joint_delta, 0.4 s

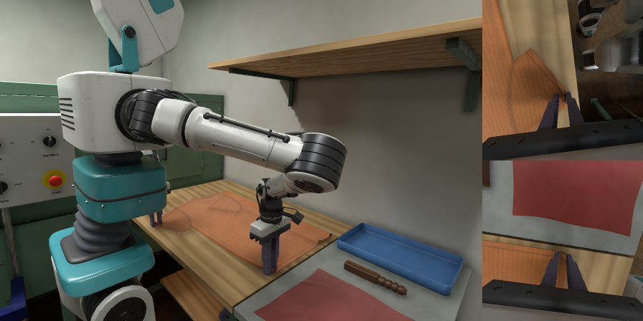R joints 70 62 -105 114 -117 64 -30, 366 -287 774, 5 -1 -100, -100 0 -5, 19. L joints 73 56 -125 137 -139 67 5, 234 219 774, 5 0 -100, -100 0 -5, 19. Torso joints 404. Base. Camera -173 -727 1257, 66 72 -21, 74 -67 3

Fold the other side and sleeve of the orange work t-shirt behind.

R498500499494508496492497 L501496500492515496493497 B500500500
